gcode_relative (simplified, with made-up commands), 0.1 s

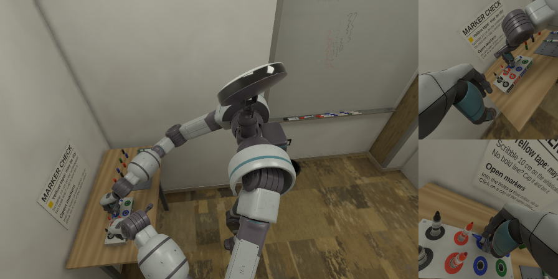R 761 -8 880, 0 0 -100, 97 -25 0, 9, tips 21 41 154, 34 70 155, 9 70 155. L 582 228 1045, 0 0 -100, -94 34 0, 40, tips 21 -28 153, 34 -88 154, 9 -88 154. Base. Camera 189 689 2056, -1 -72 -69, -100 6 -5

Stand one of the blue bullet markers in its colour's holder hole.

T1 G91 G1 X-0.4 Y-0.4 Z4.5 A2.6 B0.7 C0.4 S0.0
T1 M100 (thumb) 0.0 -2.0 0.6
T1 M100 (index) 0.9 1.4 0.2
T2 G91 G1 X0.0 Y0.0 Z0.0 A0.0 B0.0 C0.0 S39.9
